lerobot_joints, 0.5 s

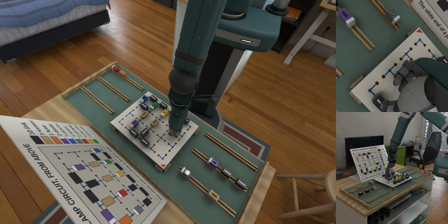R joints 2 46 114 20 8, 457 9 73, -60 10 -80, 79 -13 -60, 21, tips 15 38 124, 23 73 99, 5 75 104. Torso joints 716. Base. Camera 785 68 599, -53 -20 -83, -43 90 5
{"j1.pos": 1.5, "j2.pos": 46.0, "j3.pos": 113.6, "j4.pos": 20.4, "j5.pos": 7.7, "grip.pos": 22, "thumb_x.pos": 15.2, "thumb_y.pos": 37.5, "thumb_z.pos": 124.2, "index_x.pos": 23.0, "index_y.pos": 72.9, "index_z.pos": 99.2, "middle_x.pos": 5.1, "middle_y.pos": 74.6, "middle_z.pos": 103.9, "t1.pos": 716.2, "forward.pos": 0.0, "left.pos": 0.0, "turn_left.pos": 0.0}

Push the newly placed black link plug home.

{"j1.pos": 1.6, "j2.pos": 46.9, "j3.pos": 113.0, "j4.pos": 20.1, "j5.pos": 7.6, "grip.pos": 23, "thumb_x.pos": 15.0, "thumb_y.pos": 37.5, "thumb_z.pos": 124.1, "index_x.pos": 23.0, "index_y.pos": 73.5, "index_z.pos": 99.1, "middle_x.pos": 5.1, "middle_y.pos": 74.7, "middle_z.pos": 104.0, "t1.pos": 716.2, "forward.pos": 0.0, "left.pos": 0.0, "turn_left.pos": 0.0}
